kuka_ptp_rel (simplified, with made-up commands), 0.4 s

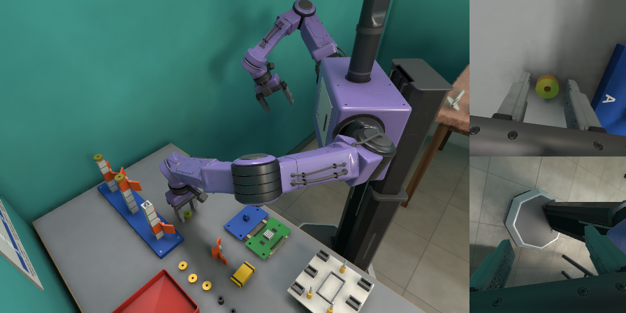R joints 151 59 36 136 -9 -108 10, 255 -222 191, -49 -1 -87, -86 16 48, 94. L joints 104 33 52 83 -52 -74 24, 564 202 18, 0 0 -100, 62 78 0, 46. Torso joints 713. Base. Camera 305 772 758, 11 -76 -64, -99 -10 -6

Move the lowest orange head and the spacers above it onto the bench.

R: PTP_REL {A1 0.06, A2 0.07, A3 -0.03, A4 0.06, A5 -0.01, A6 -0.02, A7 0.03}
L: PTP_REL {A1 3.52, A2 0.28, A3 -0.37, A4 1.97, A5 0.92, A6 -2.62, A7 -0.06}
